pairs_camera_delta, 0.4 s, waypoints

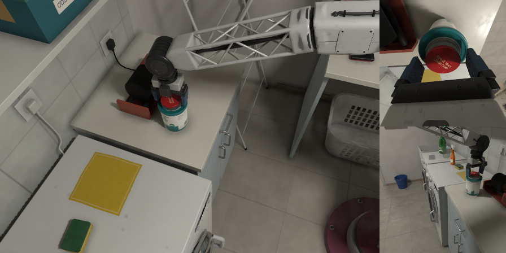R -66 -105 1051, 7 56 82, 96 19 -21, 92. Camera 957, -6 -57 -82

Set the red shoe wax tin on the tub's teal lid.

position x=+41 y=-27 z=-64
